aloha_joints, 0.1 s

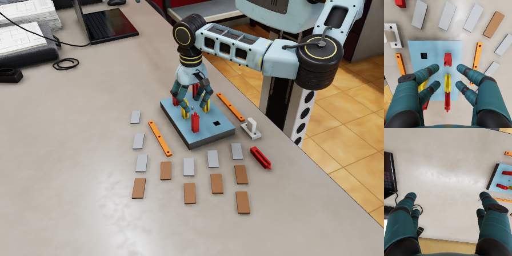R joints 102 82 -79 116 -78 109 126, 382 -361 313, 0 0 -100, 0 100 0, 112, tips 19 -66 131, 19 66 131, -19 66 131, -19 -66 131. L joints 70 31 -79 101 -106 94 58, 447 77 126, 0 0 -100, 98 -18 0, 31, tips 19 23 131, 19 -24 131, -19 -23 131, -19 23 131. Torso joints 673. Camera 870 690 680, -42 -62 -66, -82 58 -2
[1.227, 0.533, -1.371, 1.765, -1.855, 1.642, 1.015, 0.28, 0.019, 0.023, 0.131, 0.019, -0.024, 0.131, -0.019, -0.023, 0.131, -0.019, 0.023, 0.131, 1.774, 1.437, -1.384, 2.028, -1.370, 1.904, 2.199, 1.00, 0.019, -0.066, 0.131, 0.019, 0.066, 0.131, -0.019, 0.066, 0.131, -0.019, -0.066, 0.131, 0.673]

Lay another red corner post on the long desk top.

[1.225, 0.528, -1.374, 1.764, -1.863, 1.637, 1.019, 0.27, 0.019, 0.024, 0.131, 0.019, -0.023, 0.131, -0.019, -0.023, 0.131, -0.019, 0.023, 0.131, 1.774, 1.437, -1.384, 2.027, -1.369, 1.904, 2.198, 1.00, 0.019, -0.066, 0.131, 0.019, 0.066, 0.131, -0.019, 0.066, 0.131, -0.019, -0.066, 0.131, 0.673]
